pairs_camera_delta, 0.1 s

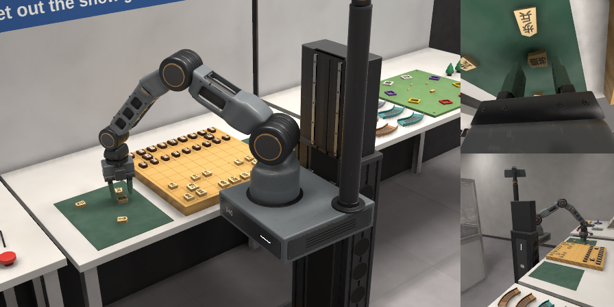R -346 115 1915, 3 90 44, 95 -16 27, 45. Base. Camera 968, -3 -90 -44

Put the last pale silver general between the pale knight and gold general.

position x=+1 y=+14 z=+7 rotation rx=+0.0 ry=-0.4 rz=-0.3
